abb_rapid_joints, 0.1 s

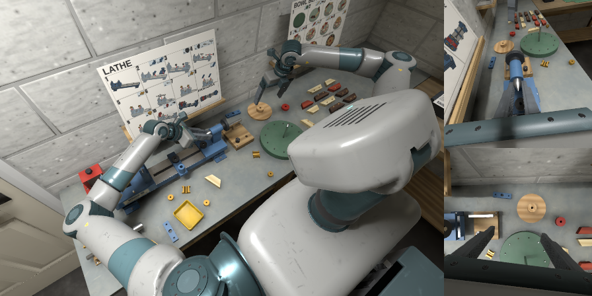R joints 86 68 -87 113 -100 81 -125, 577 -411 203, 21 1 -98, -16 -99 -4, 116. L joints 59 27 -70 99 87 -53 -31, 591 -85 146, 1 -77 -64, -100 -1 0, 19. Torso joints 806. Base. Camera 49 221 926, 47 -34 -82, -57 -82 1
T_ROB_R: MoveAbsJ [85.8,68.4,-86.7,113.5,-100.1,81.3,-124.7], vmax, fine, tool0;
T_ROB_R: g_MoveTo 116.0;
T_ROB_L: MoveAbsJ [59.3,26.9,-69.8,98.7,87.3,-53.1,-30.9], vmax, fine, tool0;
T_ROB_L: g_MoveTo 18.7;
Set_torso [806.3];
Set_base [0.0,0.0,0.0];

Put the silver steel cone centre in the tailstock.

T_ROB_R: MoveAbsJ [85.8,68.4,-86.7,113.5,-100.2,81.3,-124.7], vmax, fine, tool0;
T_ROB_L: MoveAbsJ [59.3,27.0,-69.8,98.6,87.7,-53.3,-31.4], vmax, fine, tool0;
T_ROB_L: g_MoveTo 0.0;
Set_base [0.0,0.1,0.0];
